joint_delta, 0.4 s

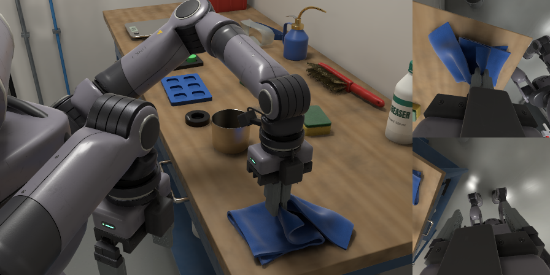R joints 113 3 -80 89 -66 101 -90, 339 34 1013, 0 0 -100, 0 -100 0, 94. L joints -43 132 49 100 118 -83 -2, 437 295 946, 0 1 -100, -66 -75 -1, 6. Torso joints 256. Camera 604 -294 1464, -38 75 -53, 90 44 -2

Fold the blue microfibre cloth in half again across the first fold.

L490516503357513443386501
